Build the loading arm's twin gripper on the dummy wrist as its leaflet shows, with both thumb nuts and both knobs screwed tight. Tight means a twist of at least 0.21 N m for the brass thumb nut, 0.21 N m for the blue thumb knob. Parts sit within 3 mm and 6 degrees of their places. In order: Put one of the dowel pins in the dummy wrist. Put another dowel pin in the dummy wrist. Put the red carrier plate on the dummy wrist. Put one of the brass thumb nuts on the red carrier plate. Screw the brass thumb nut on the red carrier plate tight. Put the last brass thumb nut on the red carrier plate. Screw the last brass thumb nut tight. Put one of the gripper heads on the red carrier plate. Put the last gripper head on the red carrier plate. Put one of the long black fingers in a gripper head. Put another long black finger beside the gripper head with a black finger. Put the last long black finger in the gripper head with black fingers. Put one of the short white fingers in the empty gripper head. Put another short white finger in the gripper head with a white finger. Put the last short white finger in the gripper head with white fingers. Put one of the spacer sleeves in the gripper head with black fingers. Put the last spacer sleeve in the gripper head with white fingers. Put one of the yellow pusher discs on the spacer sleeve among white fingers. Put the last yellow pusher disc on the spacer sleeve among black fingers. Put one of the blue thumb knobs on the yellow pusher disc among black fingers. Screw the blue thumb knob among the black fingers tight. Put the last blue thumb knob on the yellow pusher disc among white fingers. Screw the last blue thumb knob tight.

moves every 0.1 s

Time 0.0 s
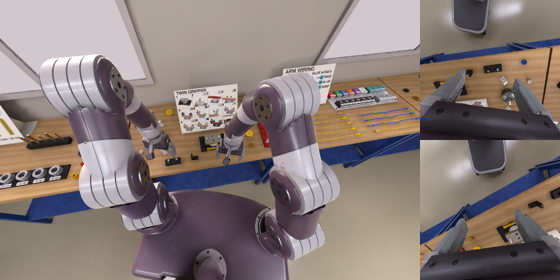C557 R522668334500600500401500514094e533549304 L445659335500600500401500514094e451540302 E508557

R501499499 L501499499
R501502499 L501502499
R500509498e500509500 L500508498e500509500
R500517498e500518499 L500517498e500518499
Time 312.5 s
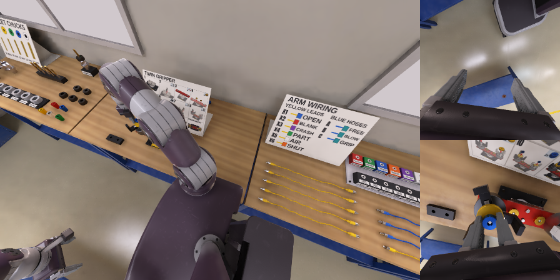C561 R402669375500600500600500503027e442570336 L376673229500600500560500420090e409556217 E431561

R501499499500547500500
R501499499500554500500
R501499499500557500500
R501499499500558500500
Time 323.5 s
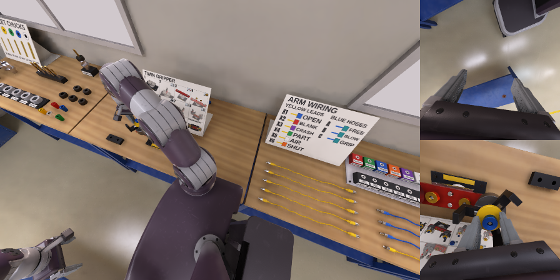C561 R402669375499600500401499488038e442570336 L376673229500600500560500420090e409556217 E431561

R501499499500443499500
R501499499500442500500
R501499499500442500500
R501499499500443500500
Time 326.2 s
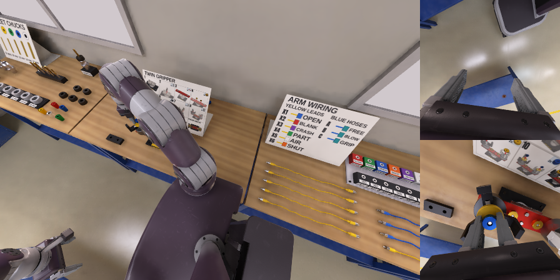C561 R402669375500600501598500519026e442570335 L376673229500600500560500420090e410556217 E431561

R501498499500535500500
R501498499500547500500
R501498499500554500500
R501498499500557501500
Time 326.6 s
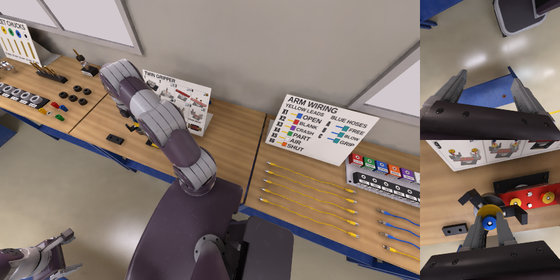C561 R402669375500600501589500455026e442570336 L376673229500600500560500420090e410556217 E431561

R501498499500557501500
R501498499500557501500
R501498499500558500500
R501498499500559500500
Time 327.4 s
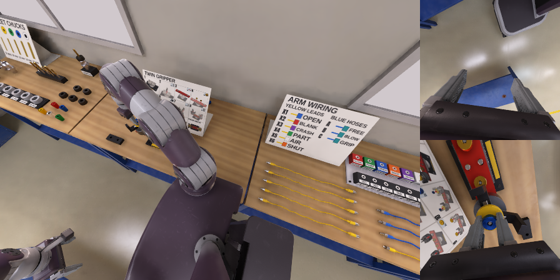C561 R402669375500600500441500419026e442570336 L376673229500600500560500420090e410556217 E431561

R501498498500558500500
R501498498500558501500
R501498498500557501500
R501498498500557500500
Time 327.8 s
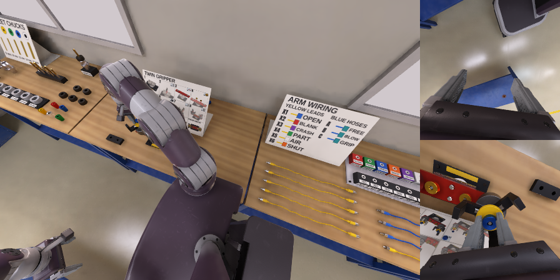C561 R402669375500600500400500493026e442570335 L376673229500600500560500420090e410556217 E431561

R501498498500558500500
R501498498500558501500
R501498498500557501500
R501498498500559501500
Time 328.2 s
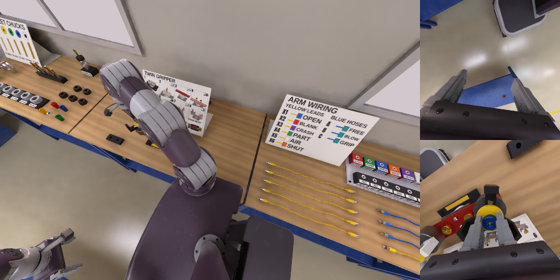C561 R402669375500600500430500571027e442570336 L376673229500600500560500420090e410556217 E431561

R501499499500480500500
hold
R501499499
hold
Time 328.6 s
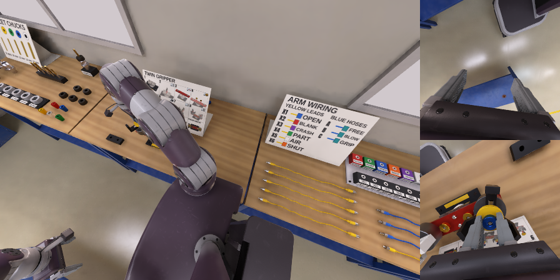C561 R402669375500600500418500558027e442570336 L376673229500600500560500420090e409556217 E431561

hold
R501499499500508500500
R501499499500516500500
R501499498500523500500
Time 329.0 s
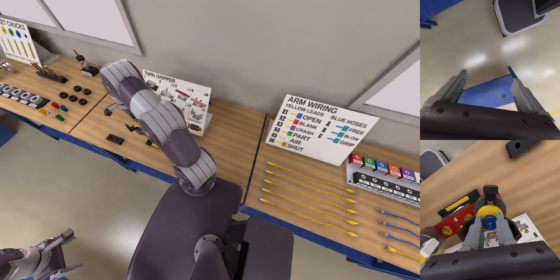C561 R402669375500600500425500566027e442570336 L376673229500600500560500420090e409556217 E431561

R501499498500526500500
R501499498500528500500
R501499498500528500500
R501499498500528500500
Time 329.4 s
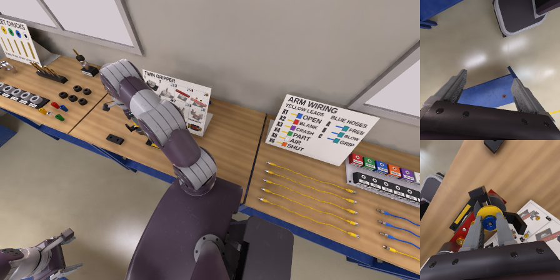C561 R402669375500600500456500590027e442570336 L376673229500600500560500420090e410556217 E431561

R501499498500528500500
R501499498500525500500
R501499498500520500500
R501499498500512500500
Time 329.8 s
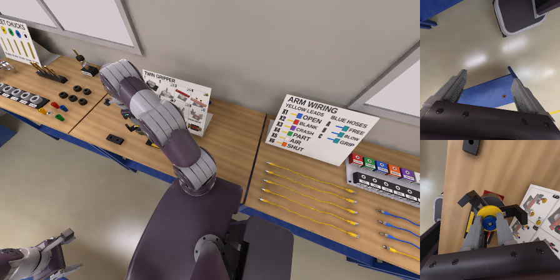C561 R402669375500600500490500599027e442570335 L376673229500600500560500420090e409556217 E431561

R501499498500505500500
hold
hold
R501499498500500500515
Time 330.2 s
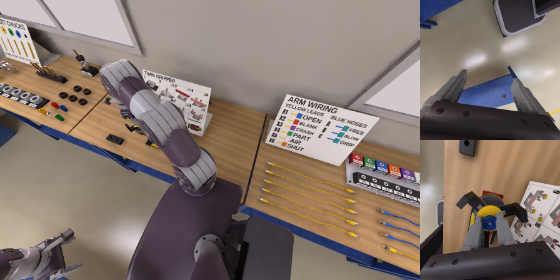C561 R402669375500600500494500600027e442570336 L376673229500600500560500420090e409556217 E431561

R501499498500500500511
R500498498
hold
hold
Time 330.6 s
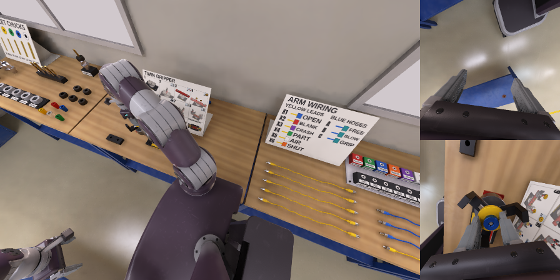C561 R401669375500600500494500600038e441570336 L376673229500600500560500420090e409556217 E431561

hold
hold
R501493499
R502485499
R506476497501501500500
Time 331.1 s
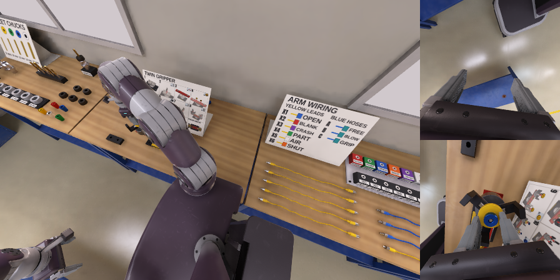C561 R402665375500600500494500600038e442568335 L376673229500600500560500420090e409556217 E431561

R514471493501502501506
R528475487502504502500
R543485482503506503500
R557492479504508505500
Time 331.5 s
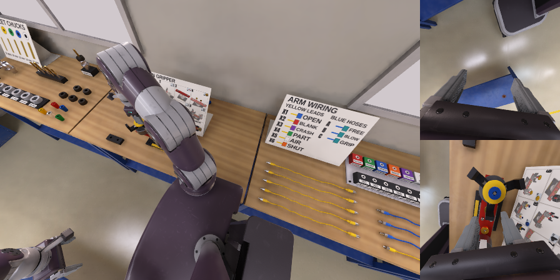C561 R416657369495600505501495600044e452556329 L376673229500600500560500420090e409556217 E431561

R565496479504510506500
R566498482504510505500
R565499486504510505500
R563500492504510506500
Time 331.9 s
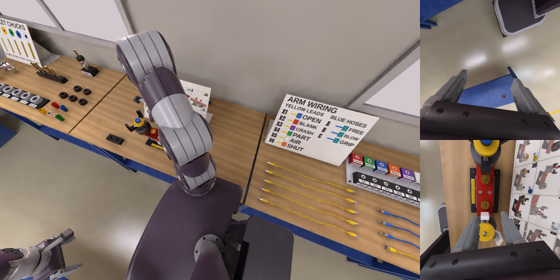C561 R443656363487598513517490598044e470545320 L375673229500600500560500420090e409556217 E431561

R562500496503510506500
R561499501503510506500e532496489
R559499506503509506500e528497495
R558500512504510506500e526500502
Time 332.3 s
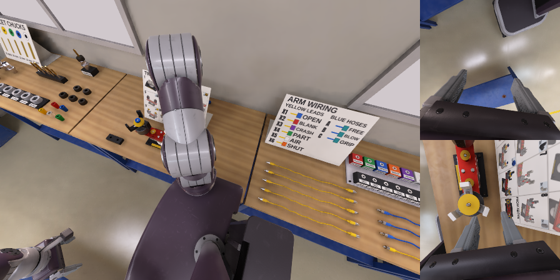C561 R468655365478596520532488594044e484543315 L375673230500600500560500420090e409556218 E431561

R556502516503510506500e525503509
R555509521503510506500
R553516526503509507500
R551525531503509507500
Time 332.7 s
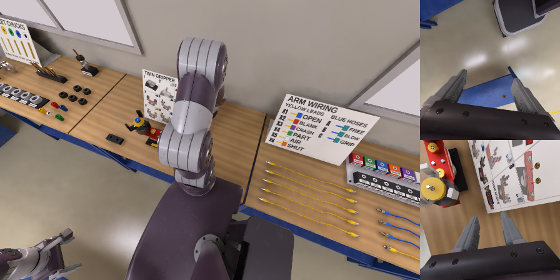C561 R490660375470592527546489588044e496548321 L375673230500600500560500420090e409556217 E431561

R550533535503509507500
R549539540503510507500
R547541545503510508500
R546542551503509508500
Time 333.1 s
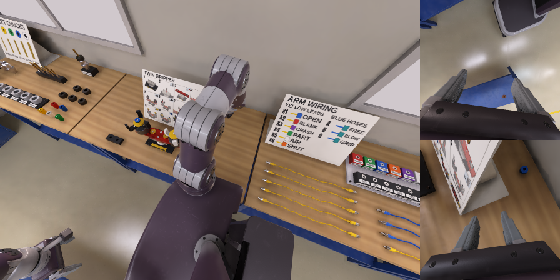C561 R510677393463587533558494581044e512566337 L375673229500600500560500420090e409556217 E431561

R543540555503509508500
R534536556503509508500
R523530556503507507500
R506521550502505504500
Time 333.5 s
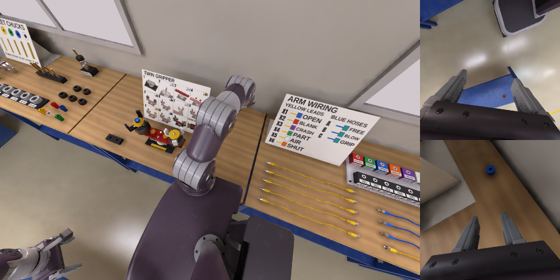C561 R522692416457581538566500575044e523592351 L375673229500600500560500420090e408556217 E431561

R488513543502504502500
R474507537
R466503533
R464502530
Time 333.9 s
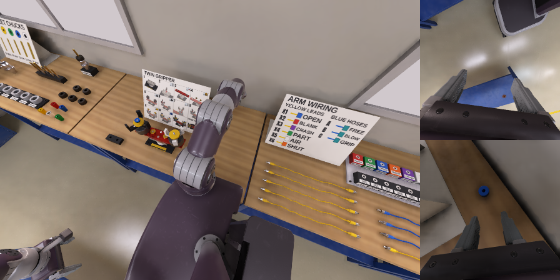C561 R511695432457581540568500573044e518603358 L375673229500600500560500420090e409556217 E431561

R464503528
R466503526
R470501523
R478500517
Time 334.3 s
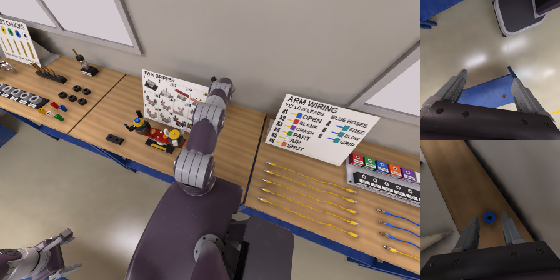C561 R498696443457581540568500573044e509610363 L375673229500600500560500420090e409556217 E431561

R486500510
R493499505
hold
hold
hold
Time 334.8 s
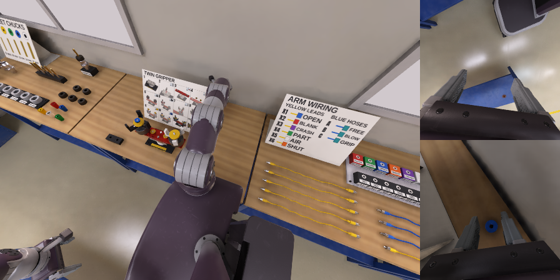C561 R495696445457580541568499573044e506612365 L375673229500600500560500420090e409556217 E431561

hold
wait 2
R500500499
hold
hold
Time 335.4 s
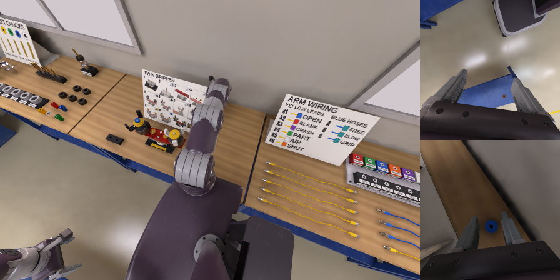C561 R495697445457580541568499573044e506612365 L375673229500600500560500420090e409556217 E431561

hold
R502499497
R503501495
R502507496
R501513497
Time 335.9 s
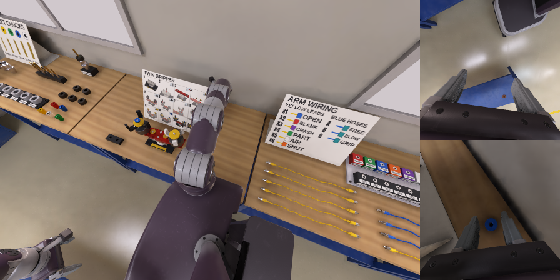C561 R496698444457580541568499573044e507613365 L375673229500600500560500420090e409556217 E431561

R501514498
R501510499
R500504499
hold
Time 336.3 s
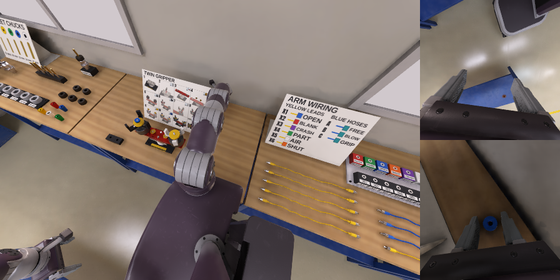C561 R496703444457580541568500573044e507618364 L375673229500600500560500420090e409556217 E431561

hold
hold
R500499498500500500460
R500499498500500500460
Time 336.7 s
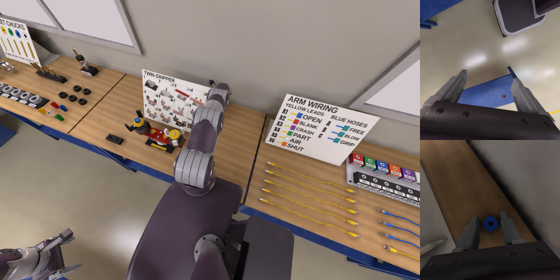C561 R496703444457580541568499573028e507618364 L375673229500600500560500420090e409556217 E431561

R501498499500500500460
R501498499500500500490
R500498499500500500490
R500499499501500500490
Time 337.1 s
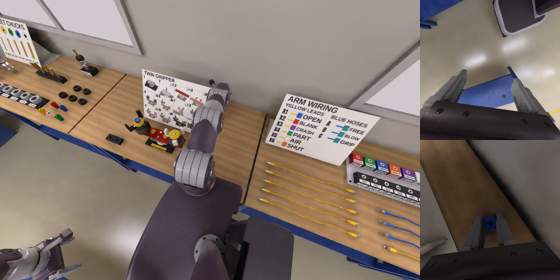C561 R496703444457581541568499573026e507618364 L375673229500600500560500420090e409556217 E431561

hold
hold
R500498498
hold
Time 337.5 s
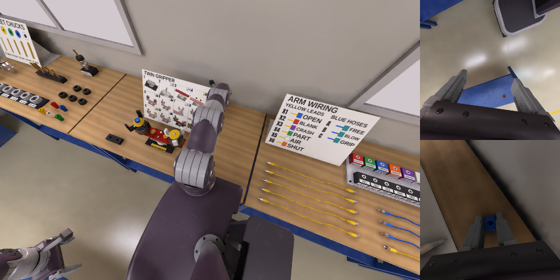C561 R496703444457580541568499573026e507618364 L375673229500600500560500420090e409556217 E431561

hold
hold
R500494499
R501490498
R503488495
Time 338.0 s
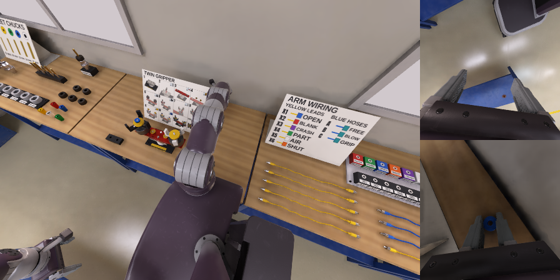C561 R496701444457580542568499573026e507615364 L375673229500600500560500420090e409556217 E431561

R507488492
R514491486
R520495481
R524496476499500501500
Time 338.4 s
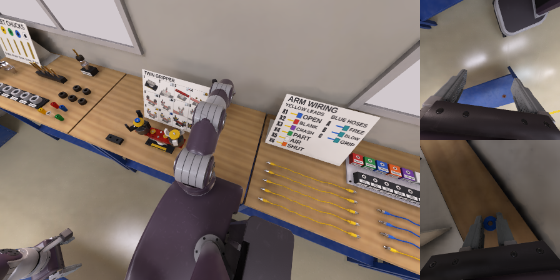C561 R501698439457580542569499573026e511609362 L375673229500600500560500420090e409556217 E431561

R528496473
R530496472
R530496471
R525491466499497499500
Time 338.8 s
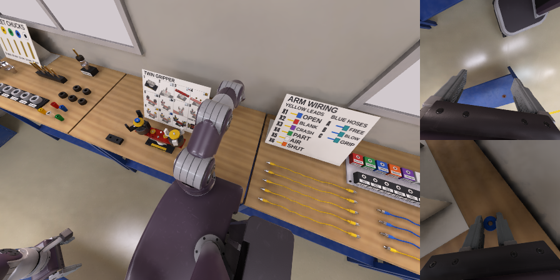C561 R514697427457580542569499573026e518603357 L375673229500600500560500420090e409556217 E431561

R517484459499494498500
R503471447498488496500
R489459438497483495500
R476450436496479496500
